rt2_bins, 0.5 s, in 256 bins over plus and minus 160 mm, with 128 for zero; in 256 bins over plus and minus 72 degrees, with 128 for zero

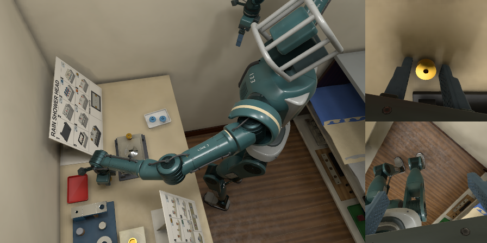R 249 -251 347, 0 0 -100, 0 -100 0, 110. L 506 533 15, 1 0 -100, 47 -88 1, 38. Base. Camera 90 779 1195, 19 -48 -85, -89 -46 6

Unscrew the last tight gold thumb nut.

0 128 128 128 128 128 128 0 128 127 173 128 128 100 154 128 128 128
